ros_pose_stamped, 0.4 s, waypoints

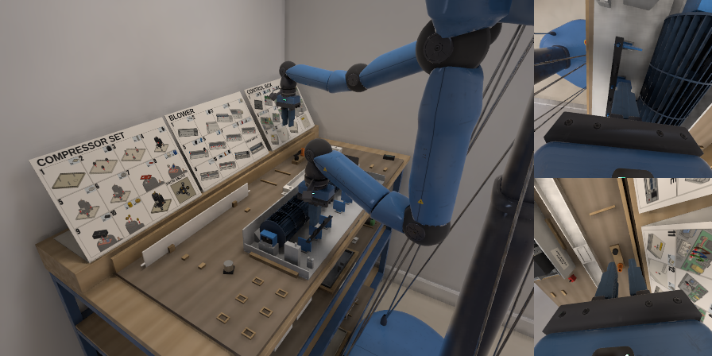R 718 -304 206, -1 0 -100, 100 -9 -1, 22. L 355 147 87, 0 1 -100, 100 0 0, 0. Base. Camera -1 909 666, 50 -73 -46, -83 -56 -2
right_pose: {position: {x: 0.7180, y: -0.3042, z: 0.2062}, orientation: {x: -0.738, y: -0.674, z: 0.002, w: 0.002}}
right_gripper: {position: 0.0219}
left_pose: {position: {x: 0.3553, y: 0.1472, z: 0.0871}, orientation: {x: -0.709, y: -0.706, z: -0.002, w: 0.002}}
left_gripper: {position: 0.0000}
base: {forward: 0.0000, left: 0.0000, turn_left: 0.000}

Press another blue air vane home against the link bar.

right_pose: {position: {x: 0.7179, y: -0.3041, z: 0.2061}, orientation: {x: -0.738, y: -0.674, z: 0.002, w: 0.002}}
left_pose: {position: {x: 0.3556, y: 0.1420, z: 0.0766}, orientation: {x: -0.709, y: -0.706, z: -0.001, w: 0.001}}
base: {forward: 0.0000, left: -0.0001, turn_left: 0.000}
